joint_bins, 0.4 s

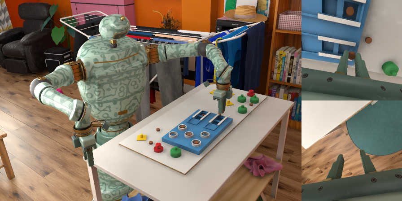R joints 119 43 -108 65 -110 104 -102, 643 -360 106, 0 0 -100, 100 -1 0, 41. L joints 118 53 -108 83 129 -99 79, 591 363 74, -1 0 -100, -34 94 0, 17. Torso joints 186. Base. Camera 1589 -588 786, -79 43 -43, 50 86 -6

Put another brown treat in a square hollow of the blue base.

128 128 128 128 128 128 128 94 124 118 129 122 127 132 130 0 128 128 128 128
